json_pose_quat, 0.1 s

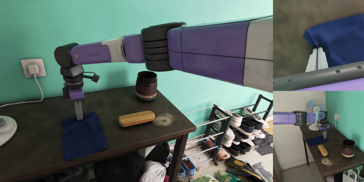R 915 -296 14, 1 -1 -100, -74 68 -1, 2. Camera 496 119 443, 33 -81 -48, -92 -40 4
{"arm": {"position": [0.915, -0.296, 0.014], "rotation": [0.002, -0.403, 0.915, -0.007], "gripper": 0.002}}

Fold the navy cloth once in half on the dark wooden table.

{"arm": {"position": [0.911, -0.292, 0.025], "rotation": [0.009, -0.403, 0.915, -0.028], "gripper": 0.000}}
